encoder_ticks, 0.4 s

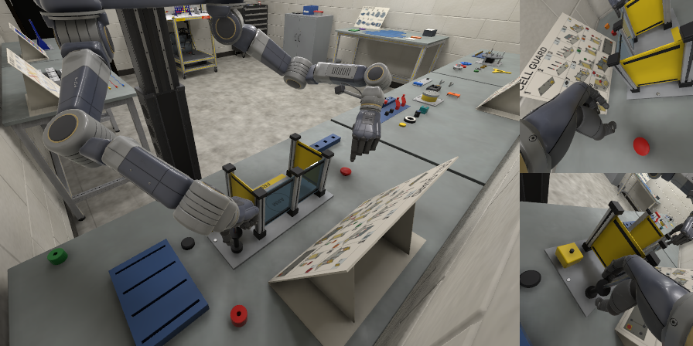R joints 18 66 -70 37 97 -90 -103, 550 -114 84, 0 0 -100, -46 89 1, 43, tips 14 18 124, 24 76 125, 6 76 126, -10 41 65, -22 39 59. L joints 50 60 -55 55 80 -82 -67, 575 333 134, 0 0 -100, -50 86 0, 17, tips 15 -25 124, 15 -69 125, 6 -44 74, -10 -40 66, -21 -39 60. Torso joints 631. Base. Camera 875 -306 568, -60 50 -63, 64 77 0
2253,2801,1250,2468,3149,1022,873,43,14,18,124,24,76,125,6,76,126,-10,41,65,-22,39,59,2613,2735,1422,2670,2958,1114,1281,17,15,-25,124,15,-69,125,6,-44,74,-10,-40,66,-21,-39,60,631,0,0,2048

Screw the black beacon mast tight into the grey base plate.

2247,2804,1251,2459,3149,1013,852,27,15,25,124,24,67,125,6,65,126,-10,41,66,-21,39,59,2613,2735,1421,2671,2958,1114,1282,16,15,-25,124,16,-69,125,6,-44,74,-10,-40,66,-21,-39,60,631,0,0,2048
